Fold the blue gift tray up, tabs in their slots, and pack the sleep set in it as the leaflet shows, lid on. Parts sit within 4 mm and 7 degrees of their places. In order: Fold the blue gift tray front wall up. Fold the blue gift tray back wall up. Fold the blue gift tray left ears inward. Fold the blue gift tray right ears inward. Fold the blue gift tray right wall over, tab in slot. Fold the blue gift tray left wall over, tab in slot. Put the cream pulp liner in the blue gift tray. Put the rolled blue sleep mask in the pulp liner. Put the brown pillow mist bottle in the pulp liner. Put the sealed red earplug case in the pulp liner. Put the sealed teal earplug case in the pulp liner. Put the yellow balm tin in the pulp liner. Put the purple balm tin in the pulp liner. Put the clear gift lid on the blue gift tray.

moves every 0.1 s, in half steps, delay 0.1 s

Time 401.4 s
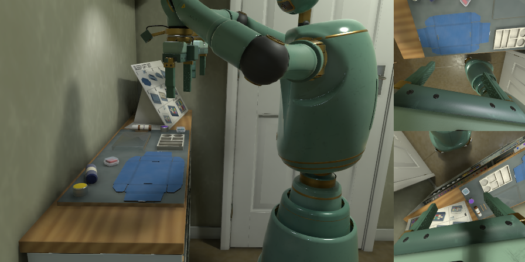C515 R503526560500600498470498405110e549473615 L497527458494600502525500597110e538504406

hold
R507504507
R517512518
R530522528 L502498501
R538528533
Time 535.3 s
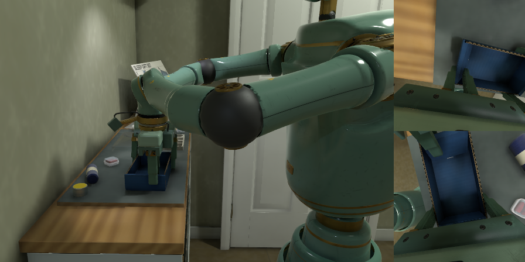C515 R478581457498592461400499503095e512520538 L483574427494600501497499600017e518521361

hold
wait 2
L500498493496500500492
L501496491
L500496493
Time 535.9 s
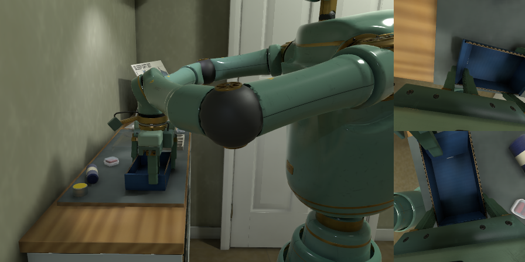C515 R478580457498592461400499503095e512520538 L483574427494600501497499600016e518521361

L500496493
hold
hold
hold
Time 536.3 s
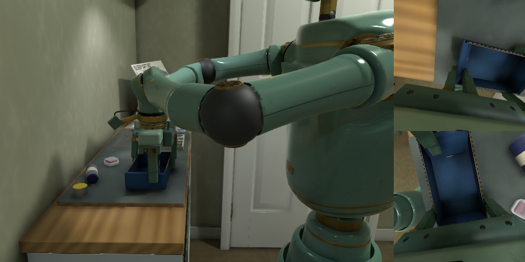C515 R478580457498592461400499503095e512520538 L483573427494600501497499600015e518521361

L500502493500500500505
L499504490507500500500
L497504489512500500500
L497502489513500499500
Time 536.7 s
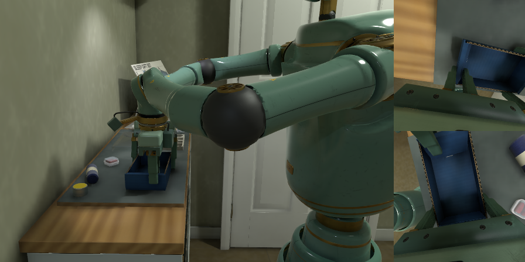C515 R478580457498592461400499503095e512520538 L483573427494600505497495600015e519522360

L497500489512500500505
L499500490509498501505
L498500492504498500505
L498500492502500501505
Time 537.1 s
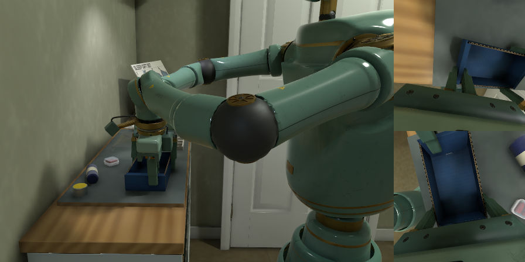C515 R478581457498592461400499503095e512520538 L483573426494599515497485599011e522525356

L498500492500500500500
hold
hold
L500500500
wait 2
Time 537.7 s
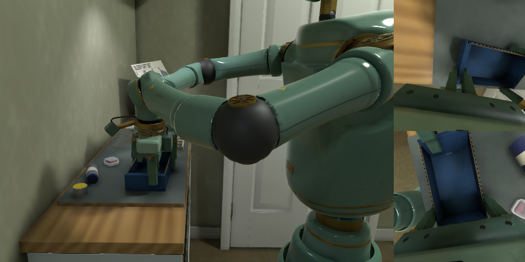C515 R478581457498592461400499503095e512520538 L483573426494599515497484599011e522525356

hold
L500500500
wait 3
L499500494496500500515
L499500490490500501504
L500498493488500500495
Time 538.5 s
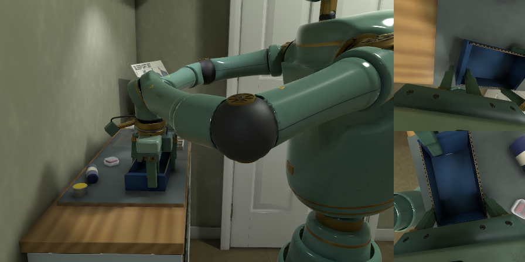C515 R478581457498592461400499503095e512520538 L483573425494599513497487599026e522525356

L500498493484500499500
L500498493483500501497
L499498494483500501500
L497498493
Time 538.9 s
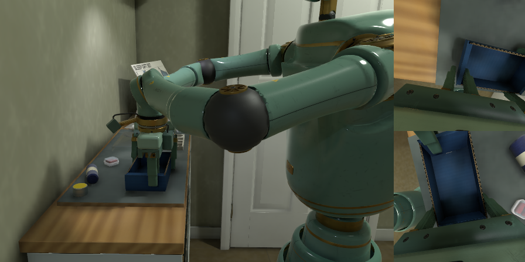C515 R478581457498592461400499503095e512520538 L483574425493600502497497600016e520522359

hold
hold
hold
L499498497497500501495
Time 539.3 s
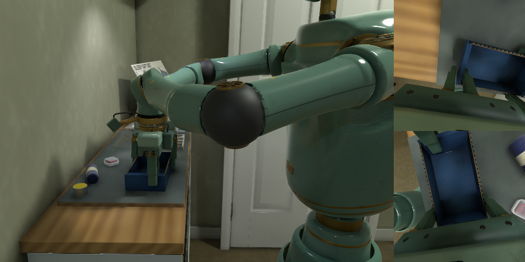C515 R478581457498592461400499503095e512520538 L483574425494600500497500600016e519521360

L500498500
L501498503
L500498504
L499498502500500500497
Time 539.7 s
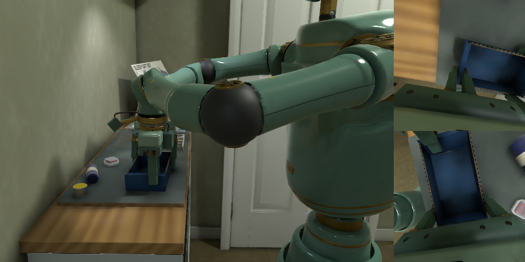C515 R478581457498592461400499503095e512520538 L483574426493600499497501600011e518521361

hold
L498498499500500500497
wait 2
L500502500
L502506501
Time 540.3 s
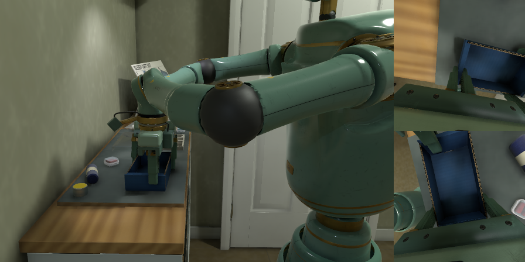C515 R478581457498592461400499503095e512520538 L483574426493600500497500600008e518521361

L502510501
L502512501
L502516501
L502518501
L502522501
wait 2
L500524500
hold
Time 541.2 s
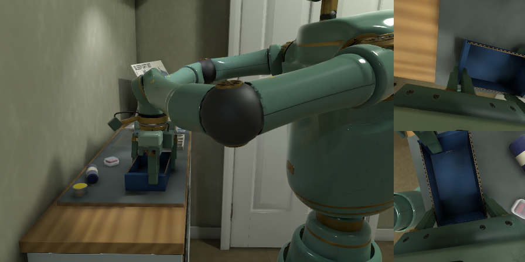C515 R478581457498592461400499503095e512520538 L483574426493600499497501600008e518521361

hold
L501524498
hold
L502524497
